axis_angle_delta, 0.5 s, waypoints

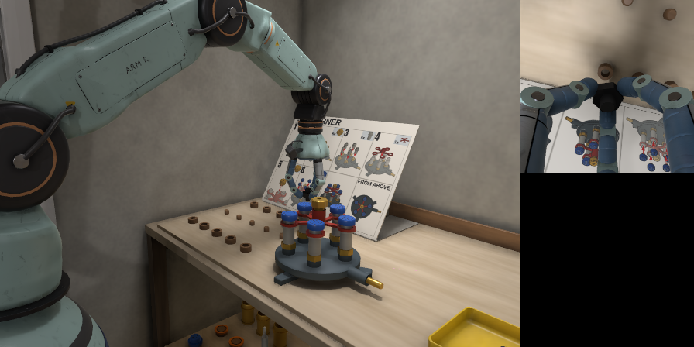R 612 108 108, 0 0 -100, 25 97 0, 23, tips 0 -19 146, 17 10 146, -17 10 146. Camera -91 -538 379, 63 74 -23, 76 -65 0

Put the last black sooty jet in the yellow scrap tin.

position: -5.3 -17.6 4.3; rotation: -0.02 0.06 1.00 9.7; gripper: 0.8; thumb: 0.0 1.0 -0.4; index: -1.3 -0.7 -0.6; middle: 1.2 -0.8 -0.6
